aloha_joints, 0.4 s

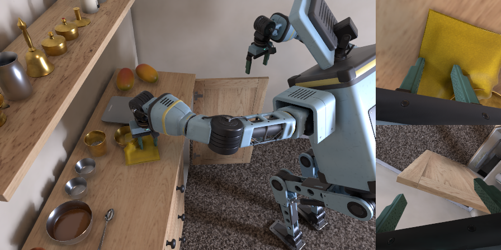R joints 129 5 -71 87 -90 109 -98, 497 32 880, 0 0 -100, 0 100 0, 110. L joints 17 105 11 70 107 -85 -37, 444 683 820, 0 0 -100, 35 94 0, 44. Torso joints 230. Camera -258 1027 1687, 56 -43 -71, -61 -79 0
[0.289, 1.838, 0.199, 1.230, 1.867, -1.486, -0.639, 0.40, 2.253, 0.082, -1.234, 1.511, -1.564, 1.911, -1.708, 1.00, 0.230]

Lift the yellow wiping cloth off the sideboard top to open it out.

[0.255, 1.850, 0.212, 1.205, 1.885, -1.476, -0.656, 0.34, 2.254, 0.081, -1.234, 1.509, -1.564, 1.911, -1.708, 1.00, 0.230]
